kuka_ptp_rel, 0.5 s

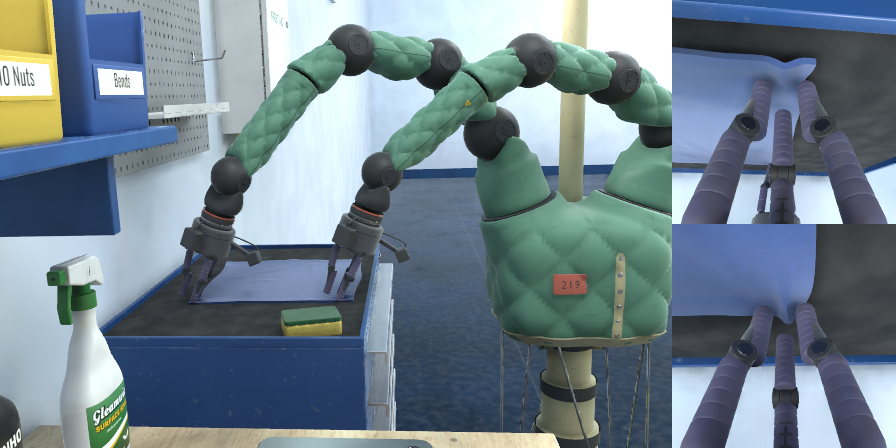R joints 65 19 32 69 -39 26 23, 269 -787 19, 1 -38 -93, 85 50 -19, 22. L joints -67 74 11 63 0 29 10, 261 -503 19, 2 -38 -93, 85 50 -19, 22. Torso joints 347. Camera 1480 -367 388, -98 -11 -19, -10 99 -4

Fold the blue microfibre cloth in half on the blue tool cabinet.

R: PTP_REL {A1 0.57, A2 -1.16, A3 1.00, A4 1.02, A5 -0.98, A6 -1.26, A7 0.71}
R: GRIP(6.8)
L: PTP_REL {A1 -0.49, A2 -0.91, A3 0.74, A4 1.30, A5 0.18, A6 -1.22, A7 0.45}
L: GRIP(6.1)
